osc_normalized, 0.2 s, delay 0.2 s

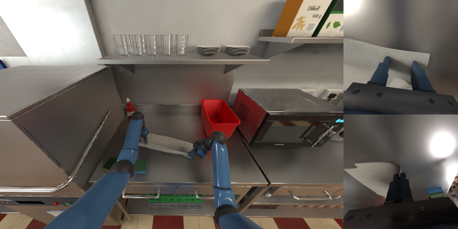R 564 -113 44, 16 54 -83, -96 28 -1, 3. L 693 221 15, 0 0 -100, 26 97 1, 47. Camera 118 1 664, 82 1 -58, 1 -100 0

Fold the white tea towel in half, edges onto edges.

[-0.027, 0.008, -0.018, 0.000, 0.000, 0.000, 0.89, 0.000, 0.000, 0.000, 0.000, 0.000, 0.000, 0.01]
